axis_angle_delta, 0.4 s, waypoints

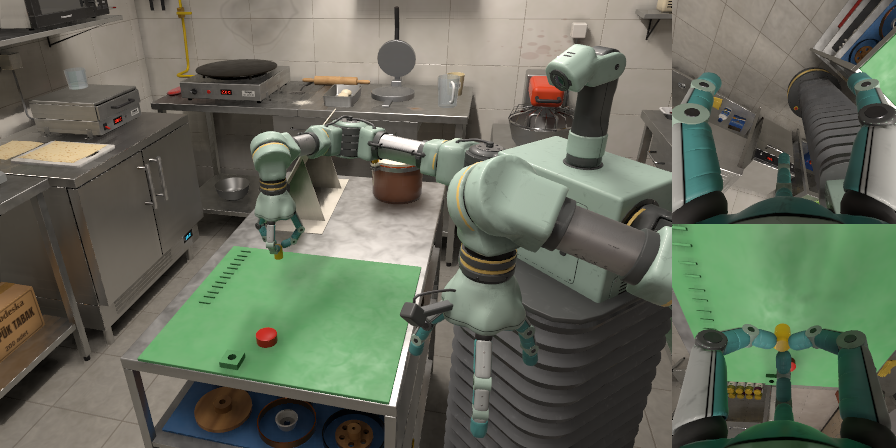R 458 -447 141, 0 0 -100, -34 94 -1, 15, tips 0 -18 132, 12 7 132, -13 7 132. L 493 229 303, 0 0 -100, 35 -94 0, 142, tips 0 82 146, 71 -41 147, -71 -41 147. Base. Camera 883 589 779, -43 -77 -46, -86 50 -3

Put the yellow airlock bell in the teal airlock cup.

right position: -14.3 -8.2 3.1; rotation: 0.19 0.98 0.11 0.4; gripper: 0.1; thumb: 0.0 0.4 -0.2; index: -0.5 -0.3 -0.3; middle: 0.6 -0.4 -0.4
left position: 0.0 0.0 0.0; index: 0.0 0.0 0.0; middle: 0.1 0.0 0.0
base: 0.0 0.0 0.0
